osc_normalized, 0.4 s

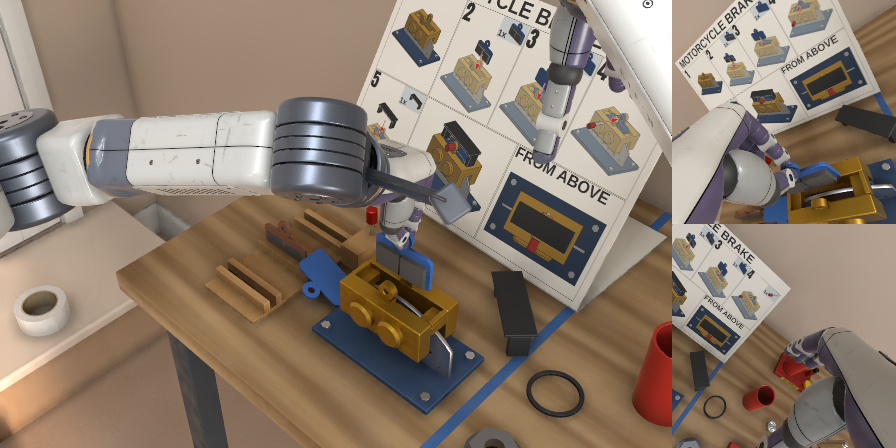R 622 -66 1229, 0 0 -100, 100 0 0, 96, tips 15 -12 123, 21 106 124, 4 106 125, -13 107 122, -28 104 102. L 614 92 1022, 13 5 -99, -97 -19 -14, 0, tips 15 -43 123, 17 -51 124, 7 -45 62, -10 -43 56, -22 -41 51. Camera 131 -275 1554, 55 52 -65, 68 -74 -2

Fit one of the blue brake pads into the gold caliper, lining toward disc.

[0.000, 0.000, 0.000, 0.000, 0.000, 0.000, -1.00, 0.000, 0.000, 0.000, 0.000, 0.000, 0.000, 0.000, 0.000, 0.000, 0.000, 0.000, 0.000, 0.000, 0.000, 0.000, 0.001, 0.001, -0.078, 0.000, 0.000, 0.000, 1.00, 0.000, 0.000, 0.000, 0.000, 0.000, 0.000, 0.000, 0.000, 0.000, 0.000, 0.000, 0.000, 0.000, 0.000, 0.000]
